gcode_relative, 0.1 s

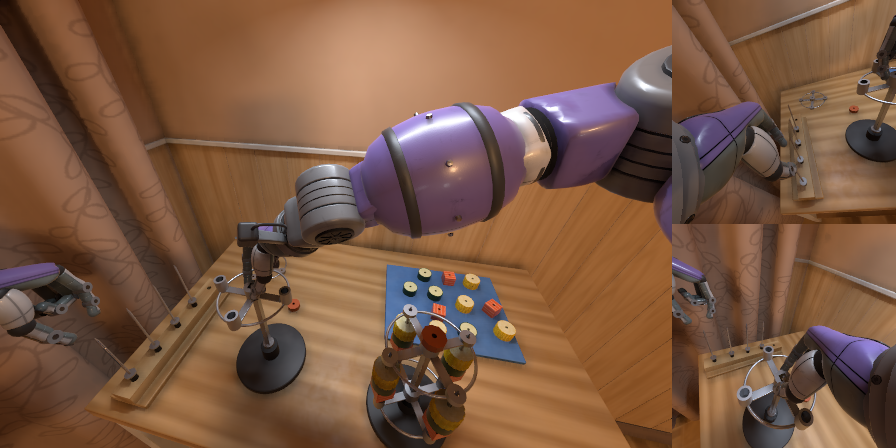R 386 137 223, -20 32 -93, 84 54 1, 9, tips 15 30 124, 15 64 125, 7 45 63, -10 43 56. L 328 376 211, 0 -26 -97, -100 -6 1, 17, tips 15 -25 125, 16 -69 125, 6 -44 74, -10 -40 66. Base. Camera 116 0 533, 82 0 -57, 0 -100 0

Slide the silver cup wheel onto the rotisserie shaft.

T1 G91 G1 X-0.8 Y-0.5 Z-1.0 A0.0 B0.0 C0.0 S0.0
T2 G91 G1 X0.0 Y0.0 Z0.0 A0.0 B0.0 C0.0 S16.7
